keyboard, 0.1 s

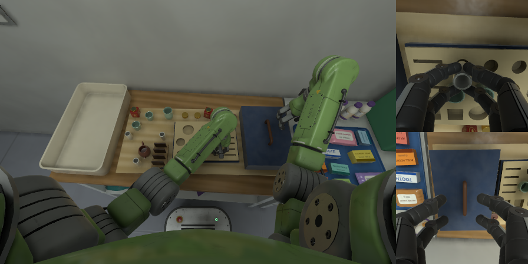R 350 590 350, 0 100 0, -100 0 0, 43, tips 18 -30 147, 18 30 147, -18 30 147, -18 -30 147. L 86 773 319, 0 100 0, -100 0 0, 1, tips 19 8 146, 18 -9 145, -18 -8 146, -18 9 146. Base. Head 0 62. Camera 869, 0 88 47, 100 0 0

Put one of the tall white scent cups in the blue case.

L> f4 ring 1 1 1
